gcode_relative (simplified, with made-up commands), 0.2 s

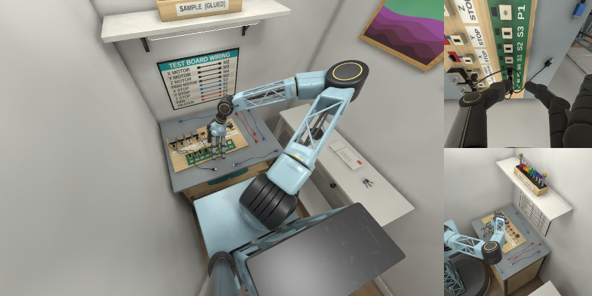R 515 48 136, -6 38 -92, -100 0 6, 26, tips 0 -26 176, 30 125 157, 0 24 178, -30 125 157. Base. Camera 5 177 901, 50 -20 -84, -37 -93 0

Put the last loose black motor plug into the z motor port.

G91 G1 X-15.5 Y-6.1 Z1.0 A-6.6 B-0.2 C-0.7 S26.0
